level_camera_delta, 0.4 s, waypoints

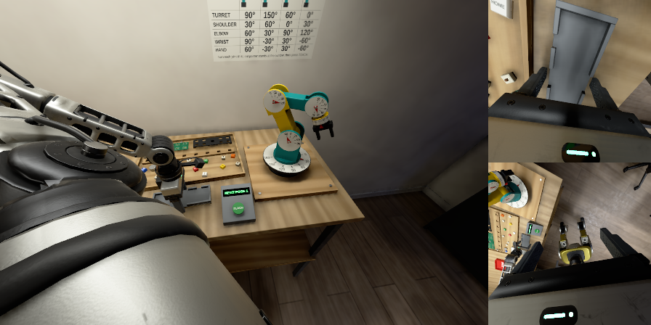R 284 -54 144, 0 100 0, 71 0 -71, 110. L -211 468 323, 0 100 0, 20 0 -98, 83. Base. Head 45 43. Camera 482, 0 68 73, 100 0 0

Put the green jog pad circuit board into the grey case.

R500500500 L499483500500500500500 B500500500
